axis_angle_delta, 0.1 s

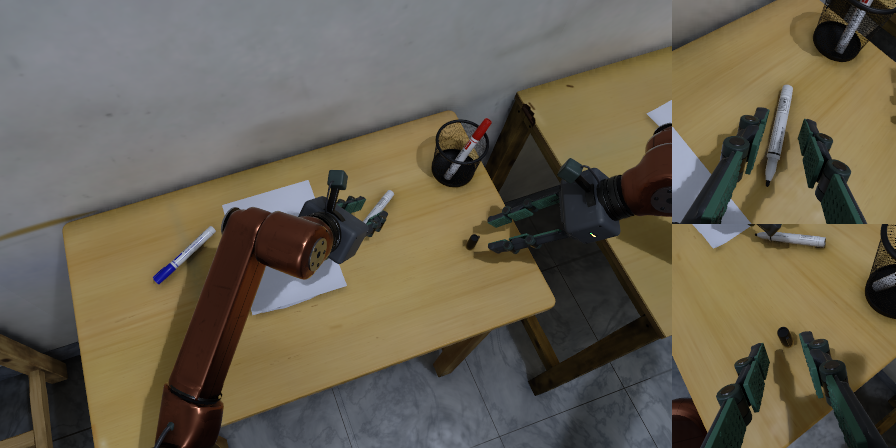R 632 -136 73, 27 60 -75, 91 -42 0, 37. L 751 63 57, 38 -57 -72, -83 -56 0, 36. Camera 352 255 935, 41 -14 -90, -33 -94 -1

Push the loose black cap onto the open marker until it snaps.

right position: 0.9 1.7 -2.1; rotation: 0.67 -0.60 -0.44 0.1; gripper: 3.6
left position: 0.7 -1.0 -2.3; rotation: -0.39 -0.52 0.76 0.2
